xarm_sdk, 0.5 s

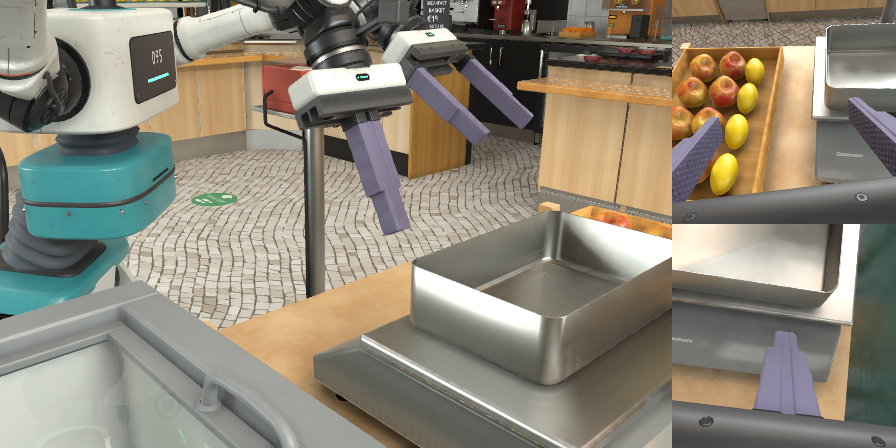R 522 -397 182, 34 -34 -88, -71 -71 1, 0. L 659 -193 249, 68 -45 -59, -55 -84 0, 128. Camera 508 -1067 410, -7 94 -33, 100 7 0
right.set_servo_cartesian([521.9, -397.0, 182.5, 179.7, -28.7, -44.8])
right.set_gripper_position(0)
left.set_servo_cartesian([658.8, -193.2, 248.7, 179.8, -54.2, -33.1])
left.set_gripper_position(850)

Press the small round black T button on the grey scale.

right.set_servo_cartesian([519.6, -390.4, 113.2, 179.9, -30.1, -45.0])
left.set_servo_cartesian([658.8, -193.2, 248.0, 179.8, -54.1, -33.1])
